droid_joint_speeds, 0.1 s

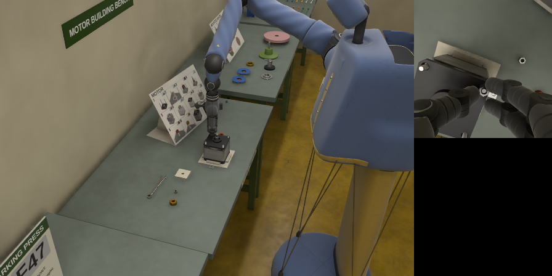R joints 112 29 -126 120 -59 5 -101, 641 -126 130, 0 0 -100, 11 -99 0, 6, tips 0 -16 177, 15 12 178, -15 13 178. Torso joints 750. Base. Camera 417 1676 1319, 11 -82 -56, -99 -14 0

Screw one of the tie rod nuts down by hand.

[-0.12, 0.01, 0.18, -0.02, -0.22, -0.04, 1.79, 0.97, 0.000, 0.000, 0.000, 0.000, 0.000, 0.000, 0.000, -0.011, 0.000, 0.000, 0.000, 0.000, 0.00]
